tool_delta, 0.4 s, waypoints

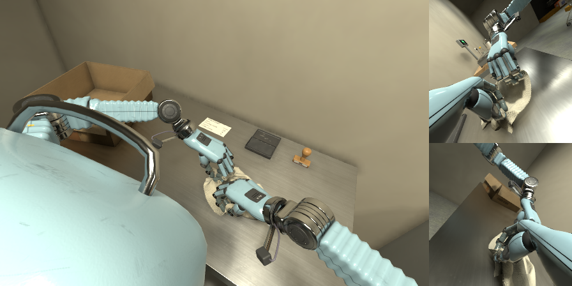R 85 521 292, -2 100 2, -62 -3 78, 0, tips 17 83 125, 24 98 126, 7 100 127, -11 97 123, -27 100 106. L 45 521 408, 2 100 -1, -92 2 38, 0, tips 17 -82 124, 25 -97 126, 7 -100 126, -11 -96 123, -27 -98 106. Camera 1462, 6 68 73, 100 -9 0

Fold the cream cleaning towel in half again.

R485502449502500499499t500502499i500499500m500500500r500501500l500501500 L491496449498501497501t500499500i499501500m500501500r500500500l500499500
